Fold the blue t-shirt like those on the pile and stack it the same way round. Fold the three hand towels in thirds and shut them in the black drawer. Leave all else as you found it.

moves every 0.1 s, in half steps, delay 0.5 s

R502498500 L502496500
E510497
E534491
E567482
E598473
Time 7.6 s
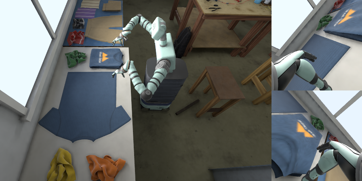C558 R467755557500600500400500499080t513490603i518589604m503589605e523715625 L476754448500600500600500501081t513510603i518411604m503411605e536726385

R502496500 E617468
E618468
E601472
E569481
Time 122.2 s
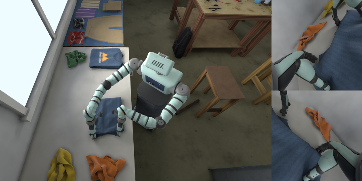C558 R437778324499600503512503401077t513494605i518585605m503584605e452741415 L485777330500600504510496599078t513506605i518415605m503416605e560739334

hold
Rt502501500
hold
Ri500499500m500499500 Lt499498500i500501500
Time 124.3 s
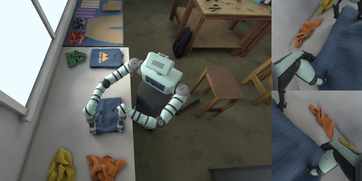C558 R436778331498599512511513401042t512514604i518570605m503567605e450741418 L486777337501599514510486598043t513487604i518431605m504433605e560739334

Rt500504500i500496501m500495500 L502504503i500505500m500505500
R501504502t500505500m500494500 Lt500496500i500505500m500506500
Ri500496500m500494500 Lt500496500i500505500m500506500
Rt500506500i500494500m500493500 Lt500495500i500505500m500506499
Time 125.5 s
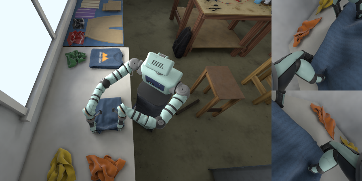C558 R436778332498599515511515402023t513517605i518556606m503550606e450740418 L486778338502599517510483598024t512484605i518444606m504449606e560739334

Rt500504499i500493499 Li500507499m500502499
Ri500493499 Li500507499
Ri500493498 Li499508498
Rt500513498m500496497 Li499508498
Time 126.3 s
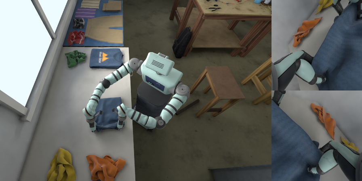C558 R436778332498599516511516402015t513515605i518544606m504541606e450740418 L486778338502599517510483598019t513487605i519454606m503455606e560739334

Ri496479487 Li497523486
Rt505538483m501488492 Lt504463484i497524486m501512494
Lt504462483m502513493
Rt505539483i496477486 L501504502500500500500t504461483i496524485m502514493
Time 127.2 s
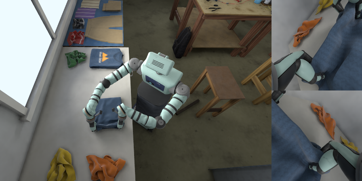C558 R436778332498599516511516402005t513521604i518539604m504539605e450740418 L486777338502598517510483598007t513480604i518460605m503461606e560738334

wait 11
L502504499
hold
hold
R500504500
hold
hold
hold
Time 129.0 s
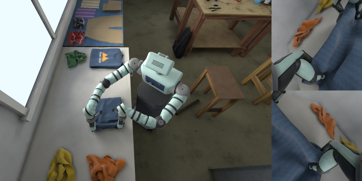C558 R436778332498599516511516402005t513521604i518539604m504539606e450740418 L486777338502598518510482598007t513480605i518460605m503461606e560738334

hold
R500496504497500499500 L502494503497500499500
R501486506495500499500 L502484503495500499500
R501478506493500500500 L501478506493500500500
R501472509491500501500 L502472508491500501500
R502468511490500499500 L503470510490500499500
R502468511490500499500 L502468508490500499500
R502468508490498499500 L502468508490500499500e492470502
R501468506493498500500 L504468507490500499500e494458501
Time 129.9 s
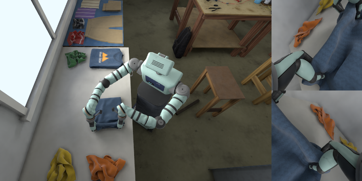C558 R436777333498599514511514402005t513522604i518539604m504539606e449740419 L486776338502599516510484598007t513480605i518460605m503461606e559737334

R501468506493500500500 L502466508493502500500e492452502
R504468507490500499500 L501466509493502500500e491452505
R502470508490500499500 L503468510493500500500e492458507
R502470508493500500500 L503470510493500500500e492464507
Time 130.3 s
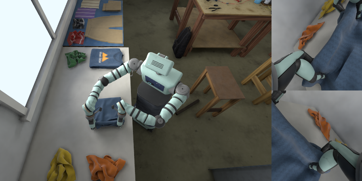C558 R435771334498600507511507401004t513522604i518539604m504539606e446740424 L486770340503600509510491599007t513480605i518460605m503461606e558732334

R501474506495500499500 L504472507493500500500e493470509
R502478503495500499500 L505478504493500500500e495476508
R504484502496500500500 L504486502
R504494502m501486491 L504494502
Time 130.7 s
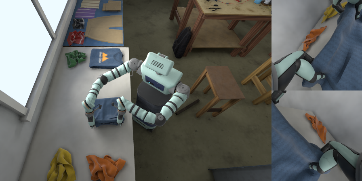C558 R435765335499600500512501401004t513522604i518539604m504540606e444739427 L486764341503600502511497599007t513480605i518460605m503461606e556721335

Rt505538482
hold
hold
hold
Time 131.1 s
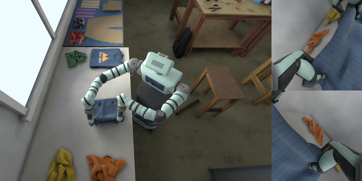C558 R435759336499600495512495401004t513522604i518539604m504540606e443737430 L486758342503600497511503599007t513480605i518460605m503461606e555712336

R502484508497500499500 L504486507496500500500
R503472512493500500500 L503474512493500500500e493472511
R501466513490500499500 L503466517491500501500e491458517
R501464513492500498500 L503462517491500501500e492458519
R502462515492500498500 L502460515491500501500e493458520
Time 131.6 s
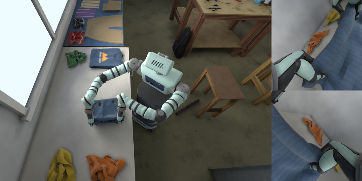C558 R435759336499600495512495401004t513523604i518539605m504540606e443737430 L486758342504600496511503599007t513480605i518460605m503461606e555712337

R501462513492500498500 L501462513491500501500e491458524
R501460513490498499500 L503462512488500500500e493454527
R501456513489498497500 L504460514488500500500e496454528
R502454515489500497500 L505458516488500500500m502514491e497458530
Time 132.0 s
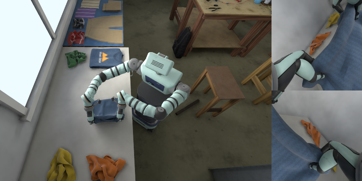C558 R435754338500599490512490401004t512523604i518539605m504540606e442737433 L486753345503600491511509599007t513479605i518460605m503461606e554705339

R502458515490500499500 L504456514488500500500e495462531
R502456515489500497500 L503454512488500500500e496462533
R501456513489500497500 L503454512488500500500
R502452511490500499500 L503452510490500499500
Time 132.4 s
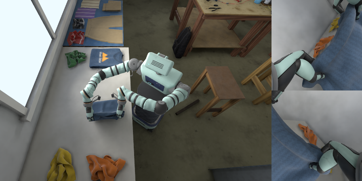C558 R435746341501598483512483402004t512523604i518539605m504540606e440735436 L486745347503599483511516598007t513479605i518460605m503461606e553694344

R502452511490500499500 L505452509490502499500e503472524
R502450511490502499500 L505452509490502499500e504466530
R500450512490502499500 L503450512490502499500
R501450513490502499500 L500450512490502499500
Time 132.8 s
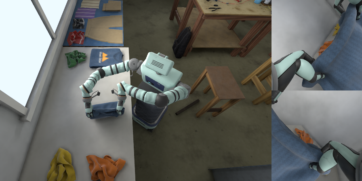C558 R435737344503597475511475404004t512523604i518539605m504540606e439733440 L486736350503597475511525596007t513479605i518460605m503460606e553684351

R502452511490502499500 L501452509490502499500
R503452510490502499500 L502452508490502499500
R503450510490502499500 L502452508488502500500
R503450512490504499500 L504452507488504500500
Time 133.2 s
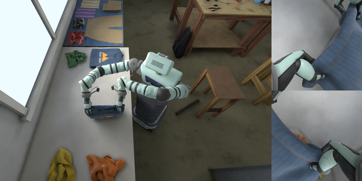C558 R434725346504594467510467406004t512523604i518540605m504540606e438729443 L486725352504594467512533594007t513479605i518460605m503460606e554674359

R503454512490506499500 L507452500490508499500
R509454511491512501500 L510452494491512501500
R515452510491516501500 L513454487491516501500e523498468
R521452511491518501500 L521452480491518501500
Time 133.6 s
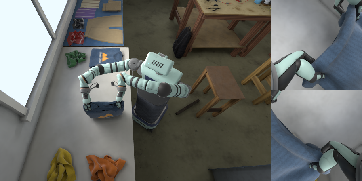C558 R434717348504592461508461408004t512523604i518540605m504540606e437727445 L485716353504592461513538591006t513479605i518460605m503460606e555671363

R524454513491518501500 L525454476491520501500t504460481
R527458514491518501500 L526458473491518501500
R527462514491518501500 L526464473491518501500
R527470510491518501500 L526472473493518500500
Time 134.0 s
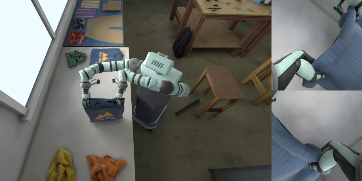C558 R435707350501589454502454411004t512523604i518540605m504541607e437724447 L486706353501589454520545587006t513479605i518459605m503460607e558667364

R526478505494518501500 L523478472493518500500
R529482501496520500500 L523482472496520500500
R532482502497520502500 L525486471497520502500e536534443
R533484501498518501500 L526488470497520502500e535542442
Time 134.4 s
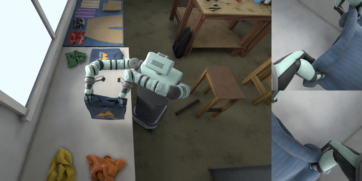C558 R440697353493585448488448415004t511524604i518540605m504541607e436718451 L491696346493585448533551579006t514479605i518459605m503460607e568666352

R535486500498518501500 L526488470498518501500e536540448
R536486502498518501500 L525488471498518501500e539536456
R537488503498518501500 L525488471497518499500e539536460
R537490503498518501500 L525488471497518499500
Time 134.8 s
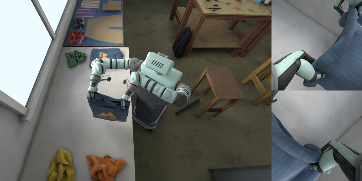C558 R445694353486583447477445420004t511524604i518540605m504541607e436715450 L495693341486583447543554572006t515478605i518459605m503460607e575668345

R539490502498518501500 L524490469498516501500t502461481
R540492501498516501500 L523492472497516502500
R539494500498516501500 L524494474497516502500
R537494499498514501500 L523496472498516501500
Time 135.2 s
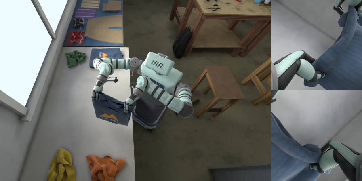C558 R452691353477582448465443425004t510524604i518540605m504541607e438709446 L500690333477582448554555564006t515478605i518459605m503460606e586677332

R532494499498512501500 L521496476498514501500
R522496501500508500500 L513496487
L503496498500502500500
L499496503
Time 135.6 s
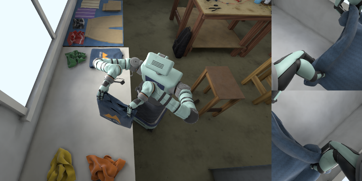C558 R459690353471582450457442430004t510524604i518540605m504541607e439705441 L504689327471581450560557556006t516478605i518459605m503460606e593682327

hold
hold
hold
R503498501
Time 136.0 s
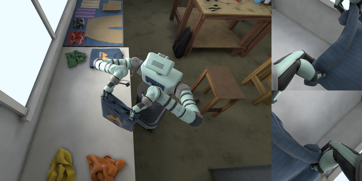C558 R465690353466581452452442434004t509524604i518540605m504541607e442700436 L507689323466581452564557551006t517478605i518459605m503461606e601687323

hold
hold
hold
hold
R503496501 B498498497
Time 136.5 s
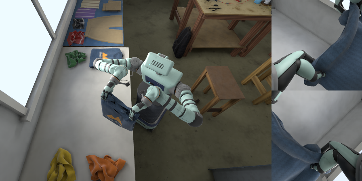C558 R464690353467581452452442434004t509524604i518540605m504541607e442701436 L507689323467581452564557551006t517478605i518459605m503461606e601687323

B494494488
B488488477
R498494513498500501500 B481482467
B476477458
Lt501461481 B471473449
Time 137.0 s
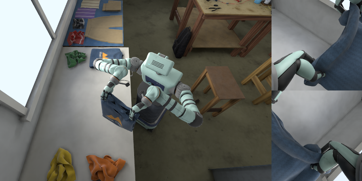C558 R464690353467581452452442434004t509524604i518539605m504541607e442701436 L506689323467581452564557551006t517478605i518459605m503461606e601687323

B466469441
B462466434
Rt509536483 L504496504 B459464428
B457462425
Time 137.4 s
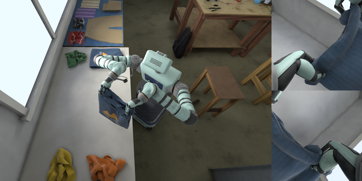C558 R458690366463581455448442437004t509524604i518539605m504541607e440700452 L498689333463581454567557547006t517478605i518459605m503461606e591686329

Rt509536483 B455461423
B454460422
B455461423
B457462424
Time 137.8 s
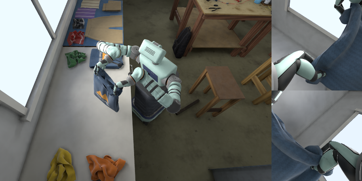C558 R443690408456581462438442447003t508524604i518539604m504541607e441700495 L477689369456581461575557534005t518478605i518459605m503461606e568686348

B459463428
B462466434
B466469441
B471473449
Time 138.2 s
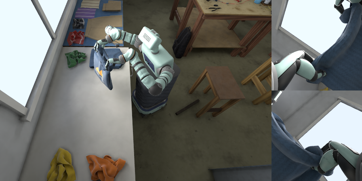C558 R436690467448581473428441463003t507524604i518539604m504542607e454701551 L460689421448581472581557516005t520478605i518459605m503462605e544686378

B476478457
B481483467
B487488477
B494494488
